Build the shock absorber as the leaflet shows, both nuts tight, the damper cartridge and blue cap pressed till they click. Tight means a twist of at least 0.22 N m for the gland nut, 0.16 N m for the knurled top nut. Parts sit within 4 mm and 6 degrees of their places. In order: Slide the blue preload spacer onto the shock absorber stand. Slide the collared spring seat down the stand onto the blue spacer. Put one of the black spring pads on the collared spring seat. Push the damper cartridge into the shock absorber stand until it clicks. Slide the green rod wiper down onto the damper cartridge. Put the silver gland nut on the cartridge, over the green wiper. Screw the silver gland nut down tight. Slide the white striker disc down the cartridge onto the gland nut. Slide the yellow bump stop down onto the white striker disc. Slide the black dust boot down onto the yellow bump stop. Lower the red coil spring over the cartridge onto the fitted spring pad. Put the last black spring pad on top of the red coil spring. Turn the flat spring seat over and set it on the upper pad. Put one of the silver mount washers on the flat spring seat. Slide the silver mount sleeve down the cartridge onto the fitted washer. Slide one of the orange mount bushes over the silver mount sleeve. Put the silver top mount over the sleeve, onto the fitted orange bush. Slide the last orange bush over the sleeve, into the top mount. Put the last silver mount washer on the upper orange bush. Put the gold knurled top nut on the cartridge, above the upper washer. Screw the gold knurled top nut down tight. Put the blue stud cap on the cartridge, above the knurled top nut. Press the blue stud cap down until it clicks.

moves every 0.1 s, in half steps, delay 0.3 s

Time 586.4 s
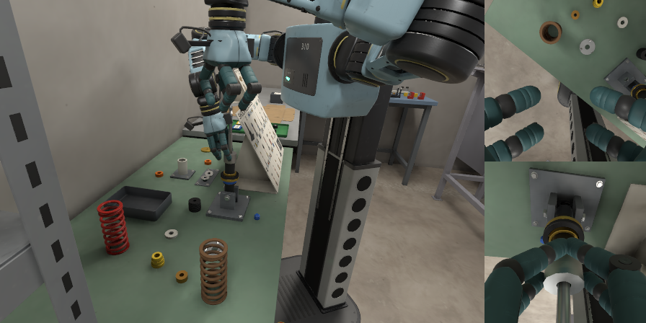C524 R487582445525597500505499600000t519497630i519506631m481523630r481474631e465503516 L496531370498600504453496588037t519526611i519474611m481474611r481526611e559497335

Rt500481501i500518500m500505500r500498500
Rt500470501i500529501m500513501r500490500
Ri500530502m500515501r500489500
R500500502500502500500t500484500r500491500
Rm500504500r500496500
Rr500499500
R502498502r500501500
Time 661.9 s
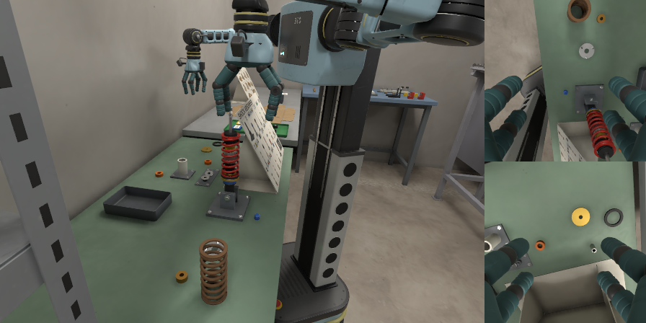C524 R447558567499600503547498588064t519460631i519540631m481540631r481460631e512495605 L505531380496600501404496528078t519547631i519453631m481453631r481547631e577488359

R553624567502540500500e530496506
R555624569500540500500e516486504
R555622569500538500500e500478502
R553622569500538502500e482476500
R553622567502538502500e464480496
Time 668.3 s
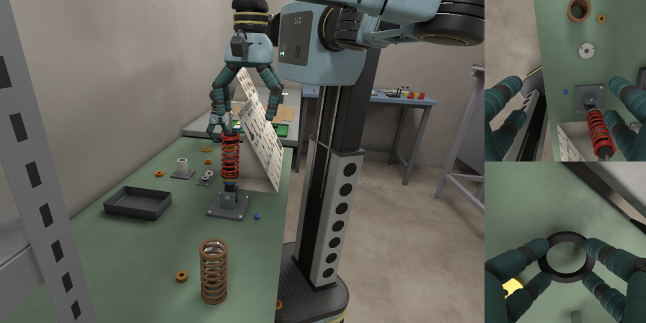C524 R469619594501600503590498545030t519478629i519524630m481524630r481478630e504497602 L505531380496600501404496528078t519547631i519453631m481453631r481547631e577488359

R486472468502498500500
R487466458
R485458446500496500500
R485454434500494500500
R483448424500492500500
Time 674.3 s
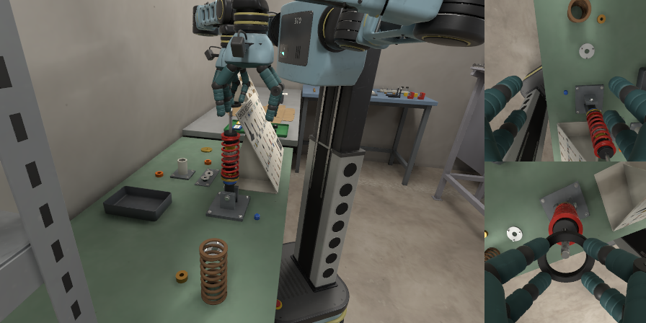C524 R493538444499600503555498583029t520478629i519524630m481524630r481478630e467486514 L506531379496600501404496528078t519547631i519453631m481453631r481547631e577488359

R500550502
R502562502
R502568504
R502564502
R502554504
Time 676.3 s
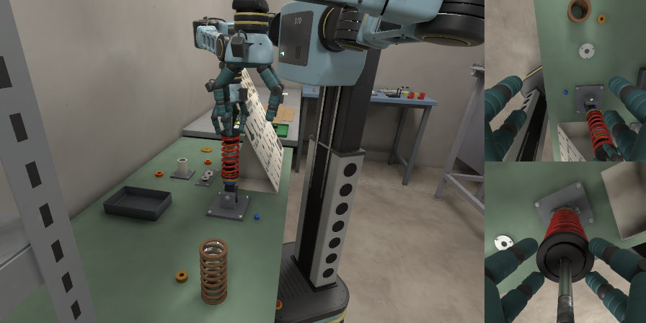C524 R493560444499600503555498583052t519464631i519533631m481532631r481467631e467496514 L506532379496600501404496528078t519547631i519453631m481453631r481547631e577488359

hold
hold
Ri500499500
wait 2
R484494514
R466488524500498500500
R441482541500494500500
R423480559500488500500
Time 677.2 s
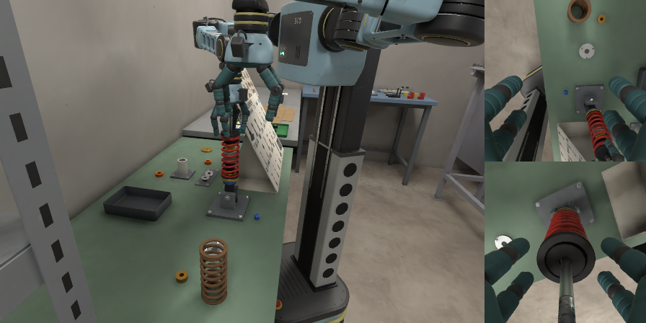C524 R493560444499600503555498583064t519460631i519540631m481540631r481460631e467496513 L506531379496600501404496528078t519547631i519453631m481453631r481547631e577488359

R411482579500482500500
R405486595500478500500
R405492607500474500500
R405498613500474500500
R407504619500472500500
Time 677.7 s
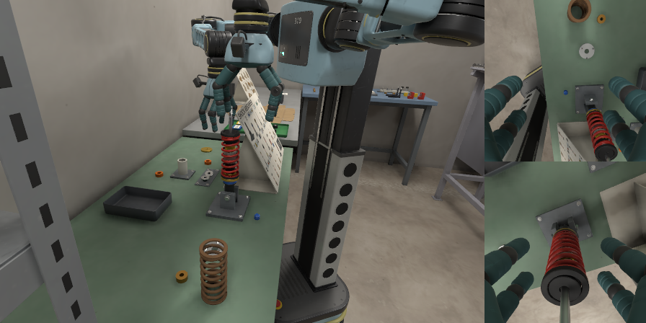C524 R479557454499600503549498587064t519460631i519540631m481540631r481460631e463493528 L505532379496600501404496528078t519547631i519453631m481453631r481547631e577488359

R410510623502472500500
R416514627502472502500
R422520631502474502500
R426524631502474502500
R432530633502474500500
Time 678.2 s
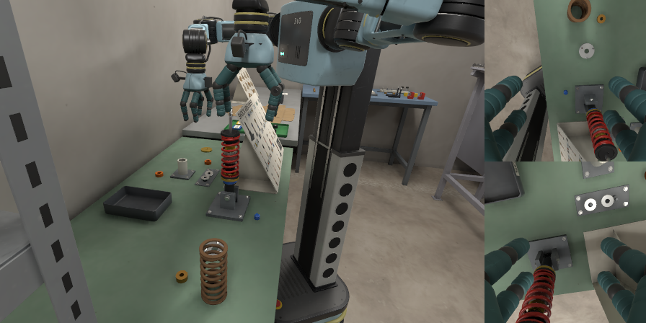C524 R460558476499600502533499595064t519460631i519540631m481540631r481460631e464493552 L506531379496600501404496528078t519547631i519453631m481453631r481547631e577488359

R436534635500472500500
R440538637500472500500e545500587
R446544637500472500500
R454548637502474502500
R462556638502474502500
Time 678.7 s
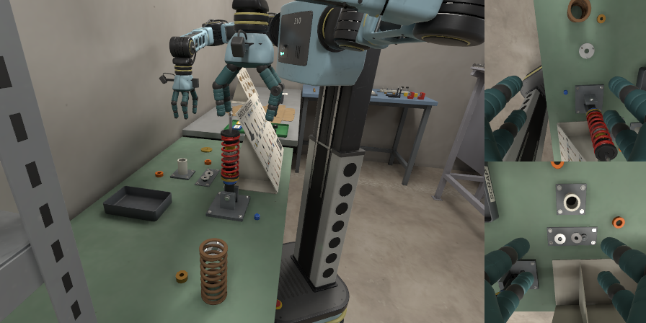C524 R447562499498600502517499599064t519460631i519540631m481540631r481460631e469494569 L506531379496600501404496528078t519547631i519453631m481453631r481547631e577488359

R470562638502474502500
R480568636502472500500
R490572632500472500500
R502578628500472500500
R514582624500472502500
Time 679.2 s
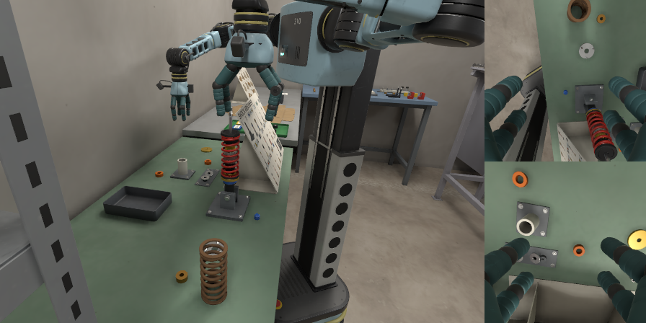C524 R437573525498600501498499600064t519460631i519540631m481540631r481460631e479495584 L505531379496600501404496528078t519547631i519453631m481453631r481547631e577488359

R527588618502474502500
R537590610502474502500
R551596601502474500500
R563598589500472500500
R571598577500474500500
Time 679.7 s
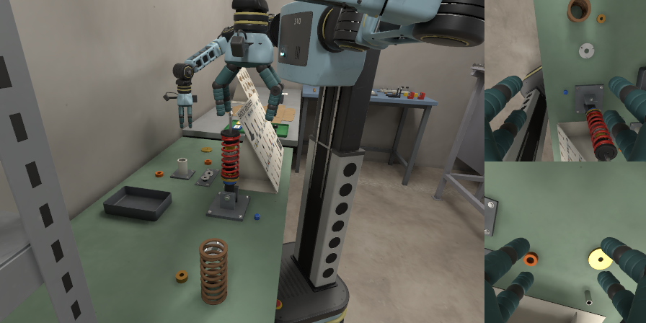C524 R436588550498600501479499598064t519460631i519540631m481540631r481460631e489497593 L505531380496600501404496528078t519547631i519453631m481453631r481547631e577488359

R573592565500476502500
R567578551500480502500
R558560539500484502500
R540538522500488500500
R524520510500494500500
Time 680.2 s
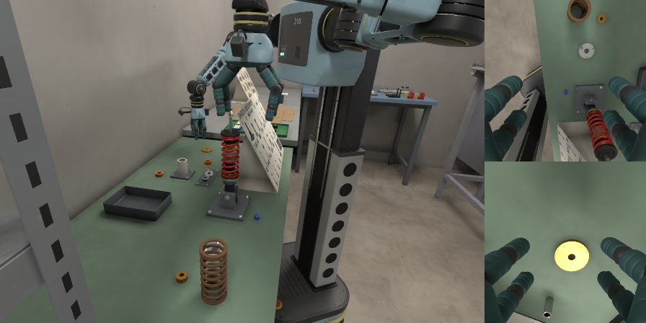C524 R447608566498600500462499593064t519460631i519540631m481540631r481460631e495500597 L505531380496600501404496528078t519547631i519453631m481453631r481547631e577488359

hold
R504502500
hold
hold
hold
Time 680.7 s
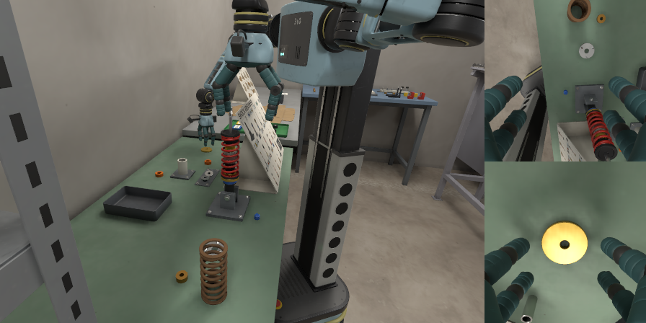C524 R455616571497600500455499589064t519460631i519540631m481540631r481460631e496501597 L505531380496600501404496528078t519547631i519453631m481453631r481547631e577488359

hold
R500498498
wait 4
R502514500e484500490
R502528500e478510484
R500542500
R500550500
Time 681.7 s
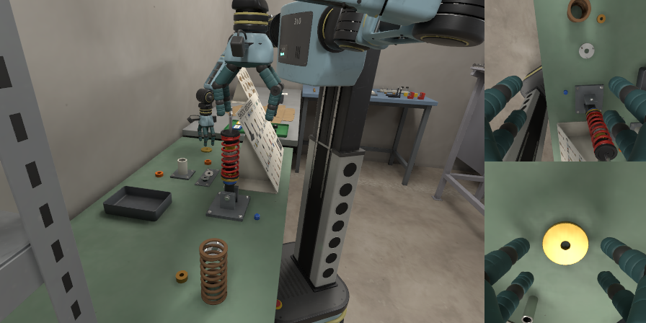C524 R455616571497600500455499589064t519460631i519540631m481540631r481460631e496501597 L505531380496600501404496528078t519547631i519453631m481453631r481547631e577488359

R500544500
R502534502
R502520500
R502512500
hold
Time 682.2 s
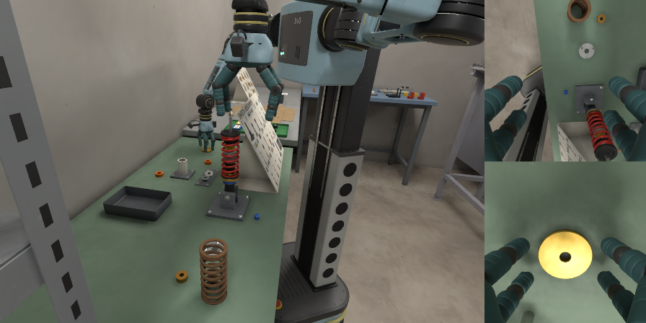C524 R454624571497600500455499589064t519460631i519540631m481540631r481460631e491505593 L505531380496600501404496528078t519547631i519453631m481453631r481547631e577488359

Rt500499500
hold
Rr500499500
Rt500505500i500495500m500495500r500505500
hold
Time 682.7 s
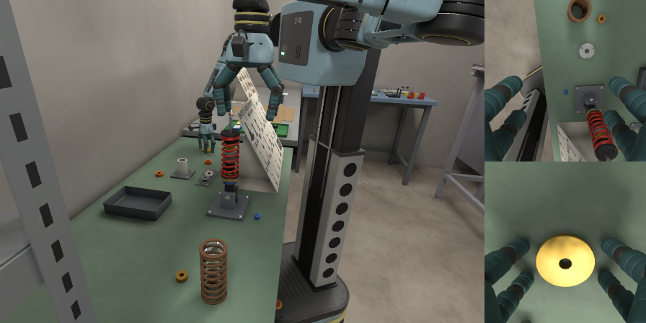C524 R454626571497600500455498590064t519460631i519540631m481541631r481460631e491506592 L506531379496600501404496528078t519547631i519453631m481453631r481547631e577487359

Rm500495500
R502504502t500505500i500495500m500495500r500505500
Rt500505500i500495500m500495500r500505500
Rt500505500i500495500m500495500r500505500
Rt500505500i500495500m500495500r500505500
Rt500505500i500495500m500495500r500505500
Rt500505500i500495500m500495500r500505500
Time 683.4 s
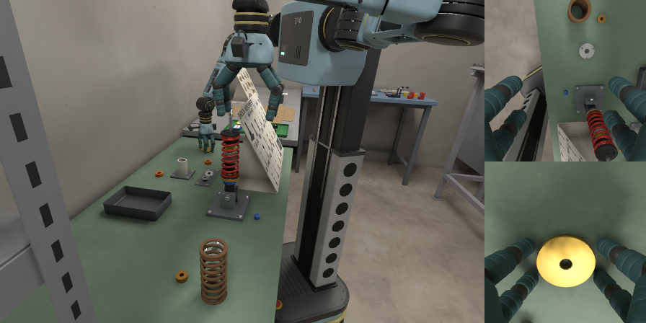C524 R454626571497600500455499589050t519468631i519534631m481535631r481467631e491506592 L506531379496600501404496528078t519547631i519453631m481453631r481547631e577488359

Rt500505500i500501500m500500501r500505500
R500502504t500505500i500501500m500501500r500505500
R500500504t500502500r500505500
R500496504t500499500r500505500
R500492504t500505499i500492499m500491499r500507499
R502486502t500515496i500477495m500476495r500521494
R502482500t500523492i500465488m500464488r500533486
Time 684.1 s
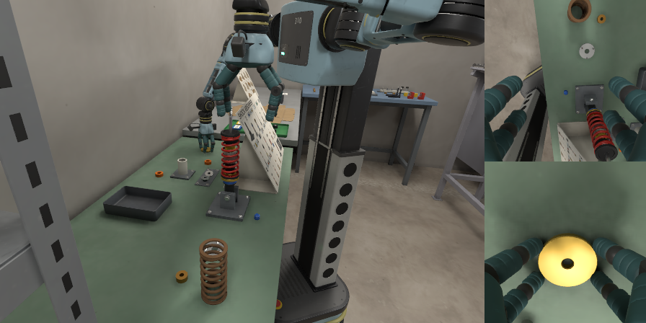C524 R454625571497600500455499589044t519472631i519533631m481534631r481471631e491506592 L506532379496600501404496528078t519547631i519453631m481453631r481547631e577488359

R502480498t500517494i500473490m500472490r500526489
R502478498t499519493i500471488m500471488r500529487
R500478500t499520493i500470488m500470488r500530486
R500482500t499521492i500468487m500469487r500531485
R500486500t499521491i500467485m500468485r500532484
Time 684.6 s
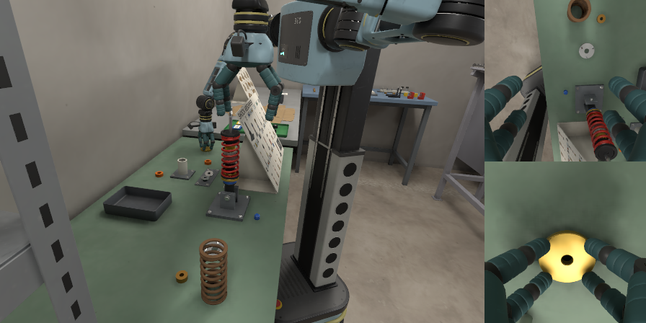C524 R454623571497600500455498589030t519479630i519525630m481524630r481479630e492505594 L506531380496600501404496528078t519547631i519453631m481453631r481547631e577488359

R502488500t499522491i500466485m500466485
hold
hold
hold
R502498500
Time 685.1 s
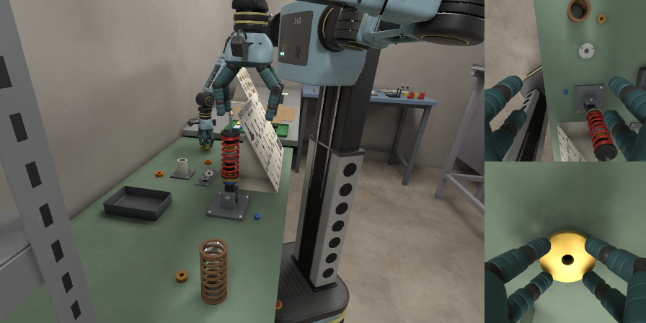C524 R454620571497600500455498589029t519480630i519525630m481525630r481480630e493503595 L505531380496600501404496528078t519547631i519453631m481453631r481547631e577488359

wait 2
R500494498
R498488496
R494480494
R492474490
R488466486500502500500
R486458480500504500500
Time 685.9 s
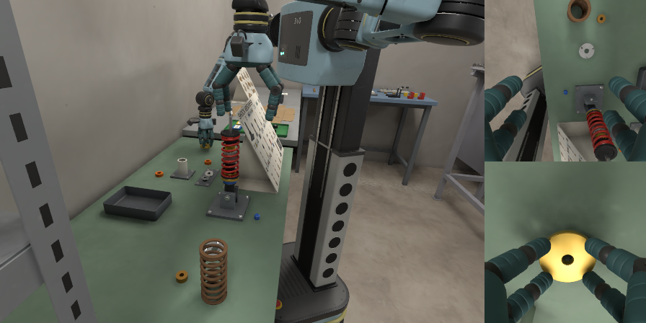C524 R454619571497600500455499589029t520480630i519525630m481525630r481480630e494502595 L505531380496600501404496528078t519547631i519453631m481453631r481547631e577488359

R484450474500506500500
R484444468500510500500
R484438462500514500500
R487430454500516500500
R489424446500518500500
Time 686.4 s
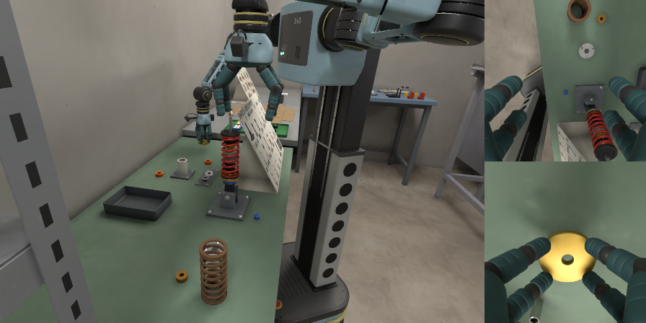C524 R451612568497600500457498590029t520480630i519525630m481525630r481480630e495500597 L505531380496600501404496528078t519547631i519453631m481453631r481547631e577488359

R493420438500518500500
R499418428500520500500
R505414420500522500500
R513412412500524500500
R519408406500524500500
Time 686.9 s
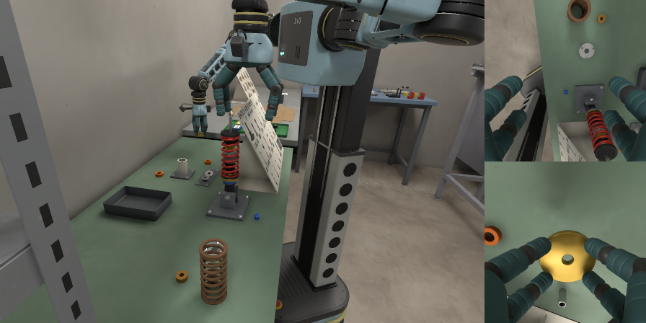C524 R449597557497600501468498595029t520480630i519525630m481525631r481480630e496497598 L505531380496600501404496528078t519547631i519453631m481453631r481547631e577488359

R523410400500526498500
R525414398500526498500e460490476
R529418392500526498500e450492465
R535422390500526500500t499513495i500480489m500480489r500520489e443488455
R539424388500526500500t500512496i500483491m500481490r500519490
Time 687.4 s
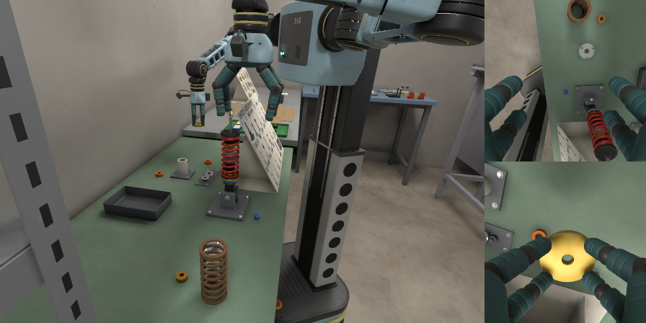C524 R451580540497600501484498599021t520484629i519521630m481521630r481483629e493496596 L505531380496600501404496528078t519547631i519453631m481453631r481547631e577488359

R539426386500524500500t500493506i500508507m500506506r500492507
R541430384500524500500t500494505i500507506r500493506
R543432385498526500500t500497504i500505505m500503504r500495505
R545436385498526498500t500502502i500500502m500499502r500500502
R547436387498526498500t500504501i500497501m500497501r500503501
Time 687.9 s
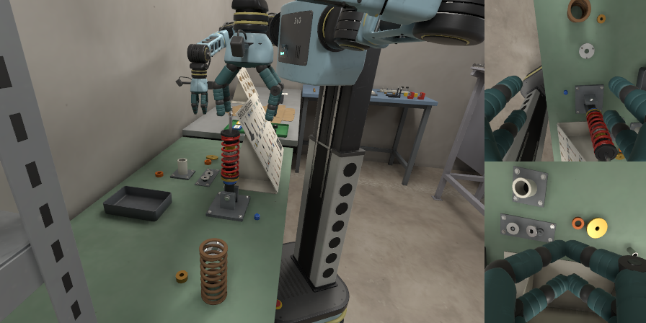C524 R458564518497600502501498600000t519492629i519508628m481509628r481494628e481493586 L505531379496600501404496528078t519547631i519453631m481453631r481547631e577487359

R549438387500526498500t500505500i500495500m500496500r500504500e439480397
R551440387500526500500i500495500m500495500r500504500e447474391
R553444385498526500500t500504498i500496498m500495498r500504498
R557446385498526500500t500513494i500482491m500482491r500518491
R557448389498524500500t500521488i500471481m500471481r500529481
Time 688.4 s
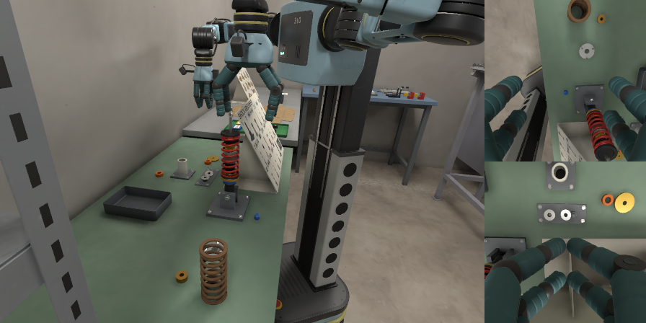C524 R466553498498600503517498598000t518494632i519509631m481509631r481493631e470491571 L505531379496600501404496528078t519547631i519453631m481453631r481547631e577487359

R557452395498524500500t500523485i500467476m500467476r500533476
R553456401498522500500
R551460407498522500500m500468477
R549466413498520500500
R547472417498518500500
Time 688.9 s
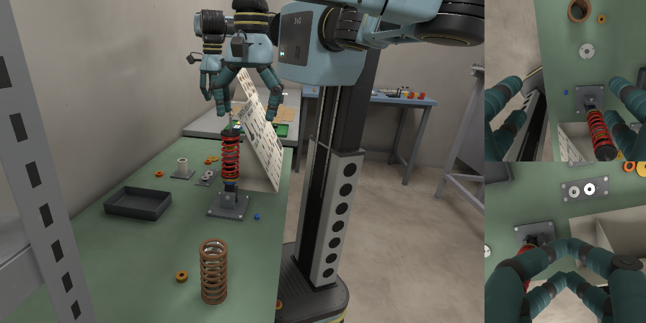C524 R478542473498600503536498593000t518497630i519507631m481506630r481496630e462486543 L506531379496600501404496528078t519547631i519453631m481453631r481547631e577488359

R543478425498516500500
R539484432498514500500
R533490440498514500500
R527494448498512500500
R523502458498510500500
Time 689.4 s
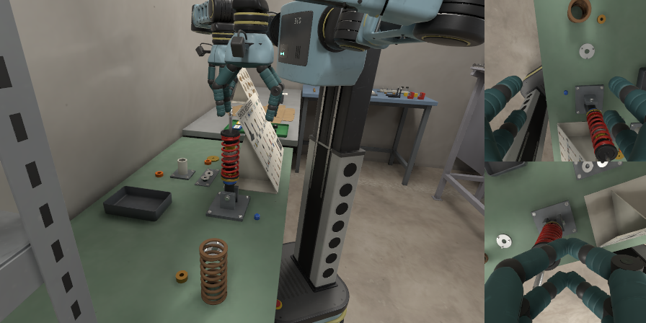C524 R486536457498600503546498589000t518497630i519507631m481506630r481496630e464483527 L506531379496600501404496528078t519547631i519453631m481453631r481547631e577488359

R516506468498508500500
R514510476
R510508484500504500500
hold
R504502496
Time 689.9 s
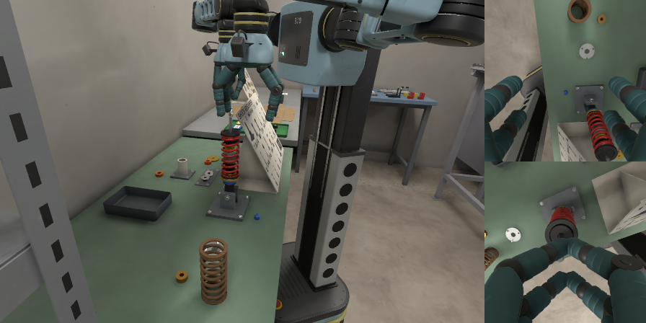C524 R492535446499600503553498585000t518497630i519507631m481506630r481496630e466482516 L506531379496600501404496528078t519547631i519453631m481453631r481547631e577488359

hold
hold
hold
hold
hold
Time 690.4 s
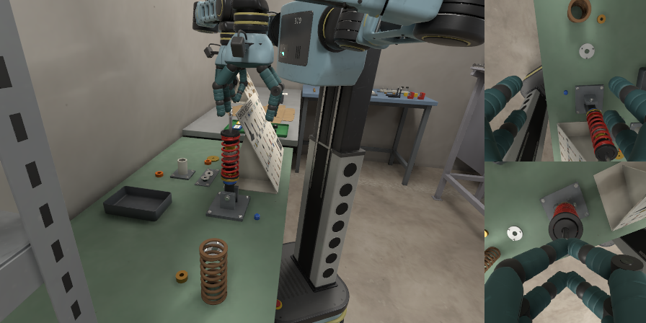C524 R493537444499600504555498584000t518497630i519507631m481506630r481496630e467483514 L506531379496600501404496528078t519547631i519453631m481453631r481547631e577488359

R502498506
hold
hold
R502500504
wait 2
R488494516
R472492532t500520487i500468477r500531477
R453496559498490500500t500508494i500481488m500481488r500517488
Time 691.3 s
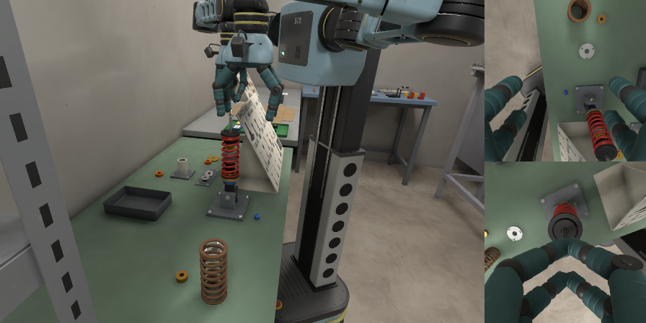C524 R493537444499600503555498584000t518497630i519507631m481506630r481496630e467483514 L506531379496600501404496528078t519547631i519453631m481453631r481547631e577488359

R443506583498478500500t500484501i500509499m500510499r500488500
R439518607500464500500t500466501i500531501m500530501r500471501
R441532621500456500500i500533502m500532502r500468502
R446546629502450500500t500478500i500526501m500526501r500473501
R454560631502448500500
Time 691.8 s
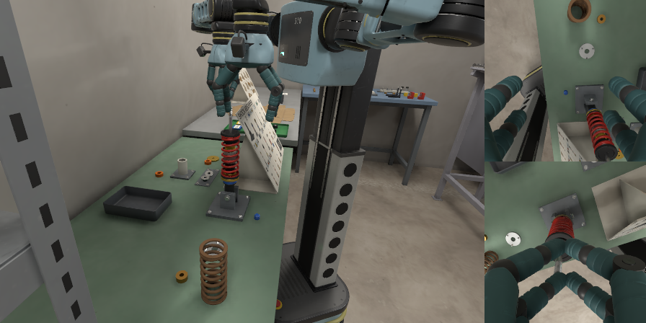C524 R485537453499600502549499587004t518489630i519509629m481509630r481492630e465483523 L506532379496600501404496528078t519547631i519453631m481453631r481547631e577488359

R464570634502446500500e512530634
R470578632502446500500e522526632
R476582630502448500500
R478584628502448500500
R482588624502448500500
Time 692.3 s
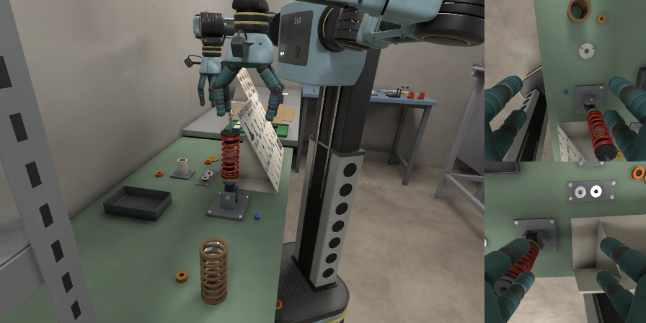C524 R474549480498600501514499599064t518460631i519540631m481540631r481460631e464489554 L506531379496600501404496528078t519547631i519453631m481453631r481547631e577487359

R485592622500448500500
R489596620500448500500
R491596618500448500500
R493600614502448502500
R495604612502446502500
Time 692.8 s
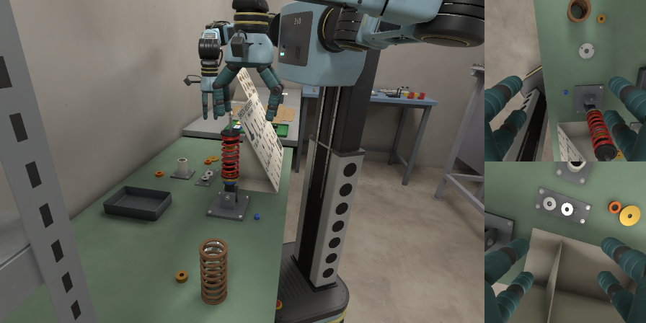C524 R469564501498600501482499598064t518460631i519540631m481540631r481460631e471494573 L506531379496600501404496528078t519547631i519453631m481453631r481547631e577488359

R497608608502446502500
R497610606500446500500
R499614604500448500500e538508530
R499616602500448502500
R499614590500450502500
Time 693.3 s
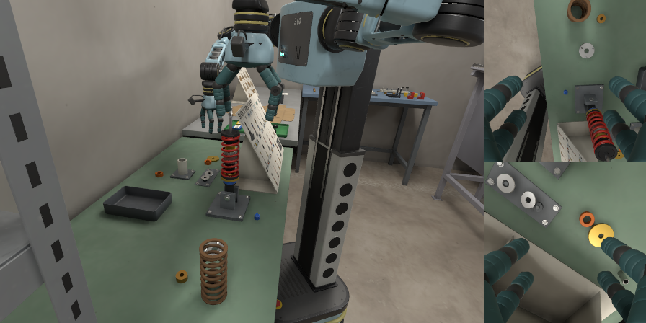C524 R467585522497600500448499586064t518460631i519540631m481540631r481460631e484499589 L506531379496600501404496528078t519547631i519453631m481453631r481547631e577488359

R499610576500454502500
R499594554500462502500
R500576536500470502500
R500548520
R500524510
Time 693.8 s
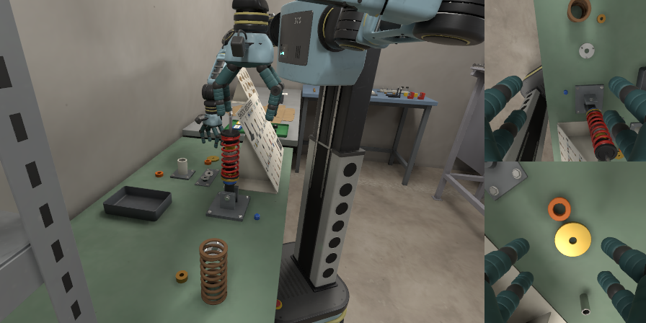C524 R466608539498600499423499564064t518460631i519540631m481540631r481460631e489501592 L506531380496600501404496528078t519547631i519453631m481453631r481547631e577487359

hold
hold
hold
hold
hold
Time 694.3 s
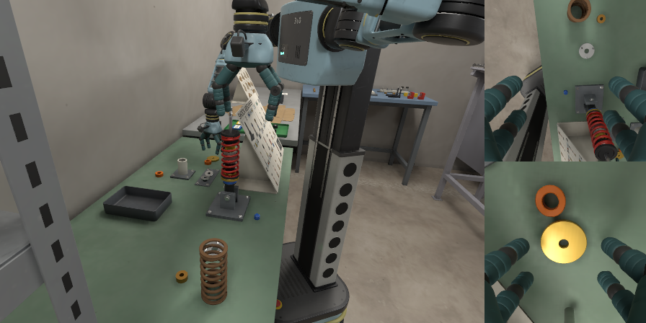C524 R465616542497600499417498555064t518460631i519540631m481540631r481460631e488504590 L505531379496600501404496528078t519547631i519453631m481453631r481547631e577487359

hold
R502500498
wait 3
R502512498
R502526498
R504542496
R504550498
R502546498
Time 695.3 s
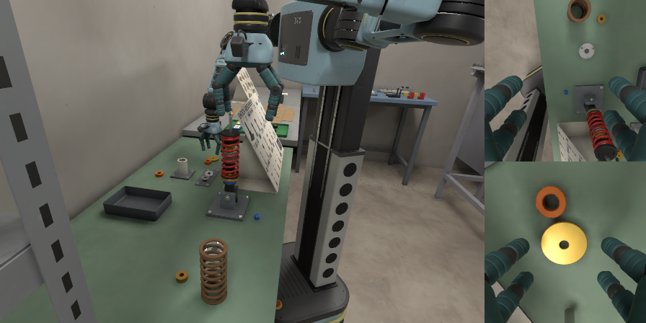C524 R465616542497600499417498555064t518460631i519540631m481540631r481460631e487505590 L505531379496600501404496528078t519547631i519453631m481453631r481547631e577487359

R500536500
R500522500
hold
hold
hold
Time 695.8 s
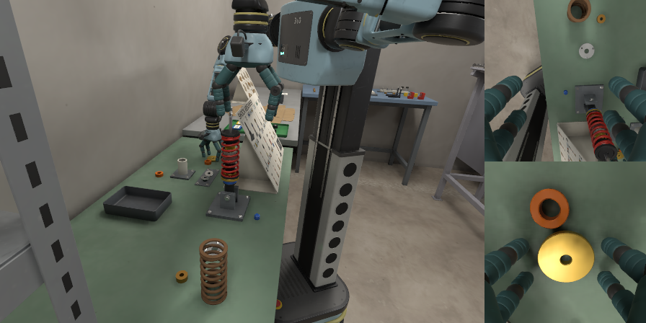C524 R466625542497600499417498556064t518460631i519540631m481540631r481460631e484510585 L505531379496600501404496528078t519547631i519453631m481453631r481547631e577487359

hold
Rt500505500i500495500m500495500r500505500
hold
Rt500505500
Rt500505500i500495500m500495500r500505500
Rt500505500i500495500m500495500r500505500
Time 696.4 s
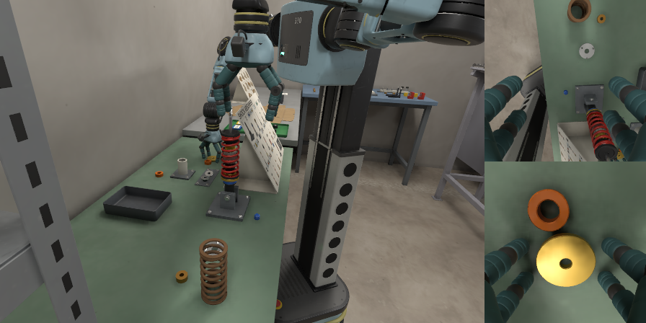C524 R466626541497600499417498555061t518462631i519540631m481540631r481461631e484510585 L506531379496600501404496528078t519547631i519453631m481453631r481547631e577487359

Rt500505500i500495500m500495500r500505500
Rt500505500i500495500m500495500r500505500
Rt500505500i500495500m500495500r500505500
Rt500505500i500495500m500495500r500505500
Rt500505500i500495500m500495500r500505500
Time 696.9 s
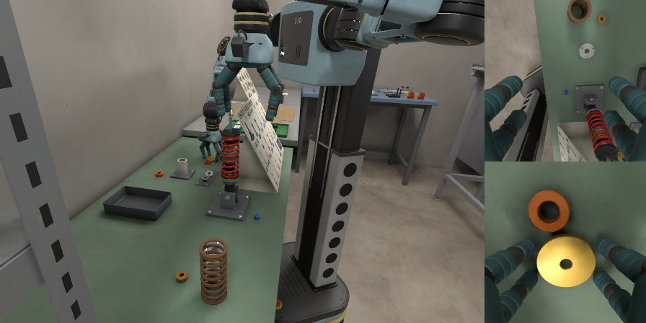C524 R466625541497600499417498555051t518468631i519535631m481535631r481465631e484510585 L506531379496600501404496528078t519547631i519453631m481453631r481547631e577487359

Rt500505500i500495500m500495500r500505500
Rt500500499i500495500m500500499r500505500
R500502502i500500499r500505500
R502500500t500501500i500499500m500499500r500501500
R502496500t500510498i500485496m500484497r500515496
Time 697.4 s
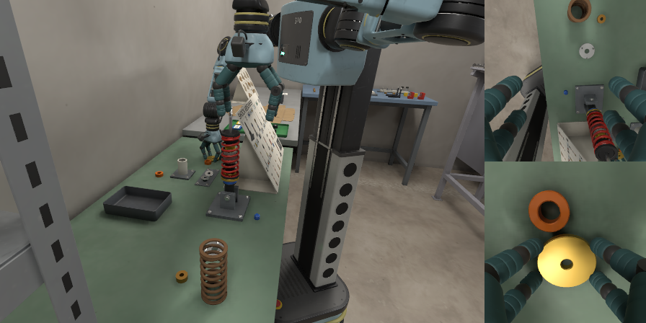C524 R466625541497600499417498555041t518473631i519530631m481532631r481469631e484510585 L506531379496600501404496528078t519547631i519453631m481453631r481547631e577487359

R500492500t500519494i500471490m500471491r500529490
R500486500t500525491i500462484m500462485r500537484
R502486500t500518493i500472488m500470489r500529488
R500482500t500519493i500470487m500470488r500531487
R502478502t499520492i500469486m500469487r500532486
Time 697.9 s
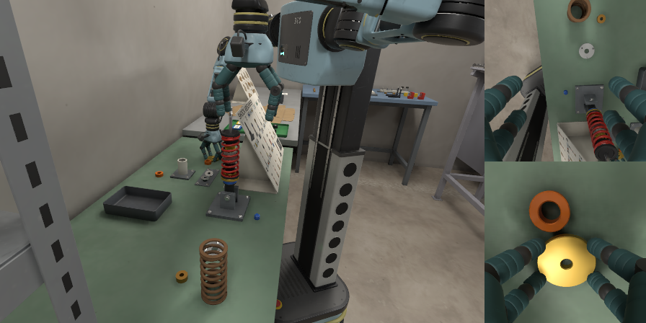C524 R465625541497600499417498555030t519477630i519524630m481527630r481475630e484510586 L505531379496600501404496528078t519547631i519453631m481453631r481547631e577487359

R502478502t499521492i500468485m500468486r500533485
R502480500
R502484500
R502488500
hold
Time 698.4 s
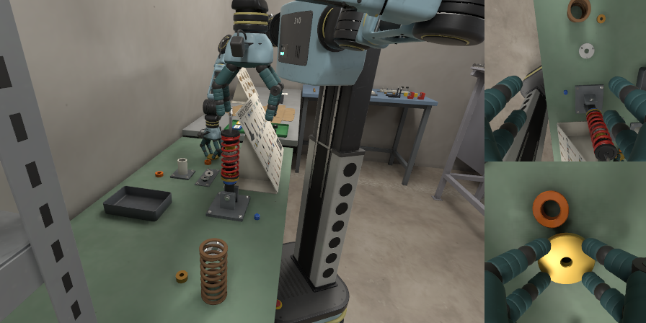C524 R465621541497600499417498555027t519480629i519523630m481524630r481477630e485508587 L505531379496600501404496528078t519547631i519453631m481453631r481547631e577487359

hold
hold
hold
R500494500
R500488496
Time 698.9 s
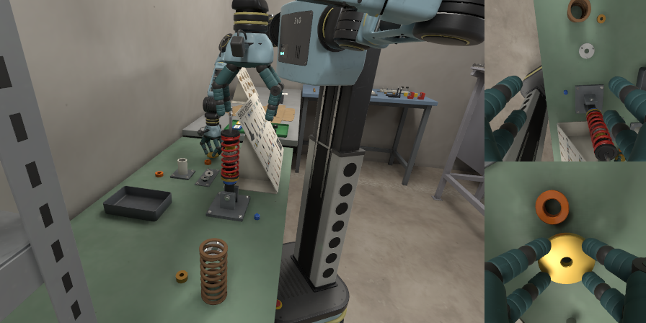C524 R466619541497600499417498555027t519480629i519523630m481525630r481477630e486507588 L505531379496600501404496528078t519547631i519453631m481453631r481547631e577487359

R498480492
R498472490
R496466486500502498500e496484502
R494458482500506500500
R494450478500512500500
R494440476500518500500
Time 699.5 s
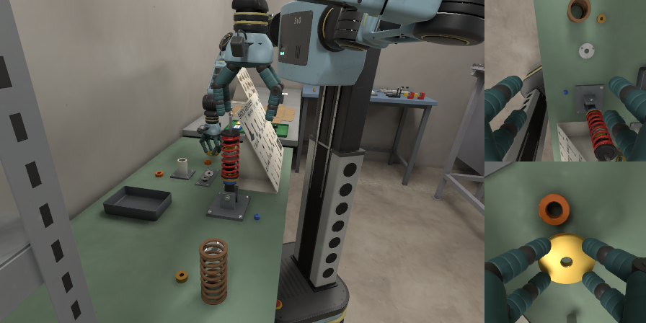C524 R465616540497600499417498555027t519480629i519523630m481525630r481477630e486506589 L505531379496600501404496528078t519547631i519453631m481453631r481547631e577487359

R494432470500522500500
R496424466500526500500
R494418460500530500500
R497412454500532498500
R497404446500536498500
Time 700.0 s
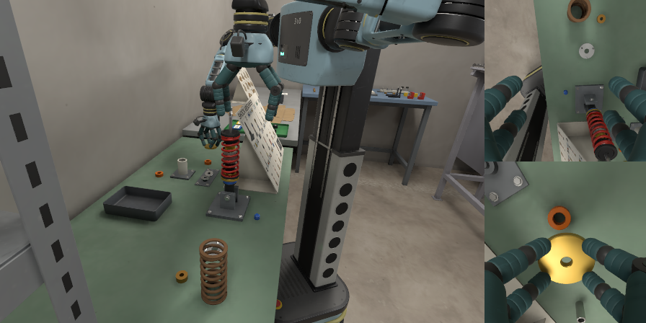C524 R464605535497600499423498563027t520480629i519523630m481525630r481477630e487502590 L505531379496600501404496528078t519547631i519453631m481453631r481547631e577488359

R499398440500538500500
R503394432500540500500
R507394426500542500500e466474474
R511396418500544500500e456478459
R513398412500546498500e449478447
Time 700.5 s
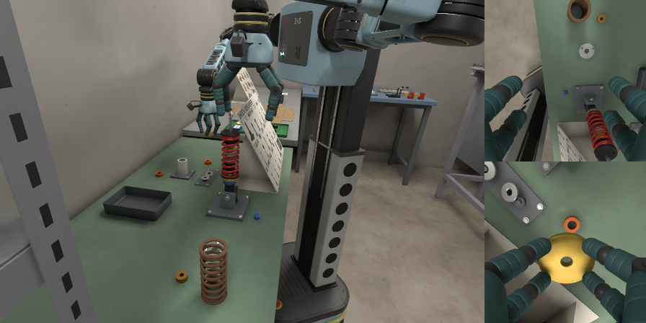C524 R463587526497600500440499580026t520480629i519523630m481525630r481478630e487499591 L505531379496600501404496528078t519547631i519453631m481453631r481547631e577488359

R517400406500546498500e445478439
R521402404500546500500e443478429
R527406402500544500500e443474423
R533408400500544500500e443472413
R535414398500544500500t500512496i500481491m500481491r500518491e447472401
